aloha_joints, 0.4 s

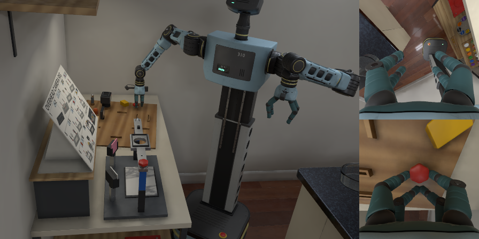R joints 89 134 -145 83 -79 35 -94, -35 -612 36, 0 0 -100, -80 -60 0, 32, tips 18 -23 131, 19 25 131, -19 7 131, -19 -4 131. L joints 82 79 -62 126 -79 107 -41, 360 299 400, 0 0 -100, 0 -100 0, 60, tips 19 38 131, 19 -38 131, -19 -37 131, -19 38 131. Torso joints 834. Base. Camera 1647 449 978, -81 -37 -46, -45 89 9
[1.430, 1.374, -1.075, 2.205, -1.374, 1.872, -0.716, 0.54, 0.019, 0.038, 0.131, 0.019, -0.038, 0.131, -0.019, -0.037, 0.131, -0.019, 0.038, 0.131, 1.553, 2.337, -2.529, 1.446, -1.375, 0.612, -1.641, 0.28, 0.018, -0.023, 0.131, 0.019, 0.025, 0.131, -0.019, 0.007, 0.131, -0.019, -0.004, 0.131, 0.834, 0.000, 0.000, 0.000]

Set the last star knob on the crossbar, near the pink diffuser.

[1.432, 1.373, -1.074, 2.204, -1.373, 1.874, -0.716, 0.54, 0.019, 0.039, 0.131, 0.019, -0.037, 0.131, -0.019, -0.038, 0.131, -0.019, 0.038, 0.131, 1.499, 2.350, -2.475, 1.494, -1.381, 0.626, -1.617, 0.16, 0.018, -0.017, 0.129, 0.019, 0.015, 0.128, -0.019, -0.002, 0.126, -0.019, 0.007, 0.126, 0.833, 0.000, 0.000, 0.000]
